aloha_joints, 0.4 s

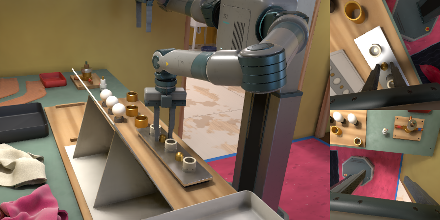R joints 61 87 -27 133 -67 115 -130, 335 -457 303, 0 0 -100, 0 -100 0, 128. L joints 86 45 -100 123 81 -81 152, 493 200 54, 0 0 -100, -96 28 1, 34. Torso joints 705. Base. Camera 894 1105 567, -37 -84 -39, -92 39 4
[1.498, 0.786, -1.738, 2.142, 1.409, -1.418, 2.657, 0.26, 1.064, 1.520, -0.476, 2.315, -1.166, 2.008, -2.270, 1.00, 0.705, 0.000, 0.000, 0.000]

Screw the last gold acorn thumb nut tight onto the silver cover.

[1.496, 0.789, -1.735, 2.148, 1.404, -1.414, 2.679, 0.12, 1.064, 1.522, -0.476, 2.316, -1.165, 2.007, -2.270, 1.00, 0.705, 0.000, 0.000, 0.000]
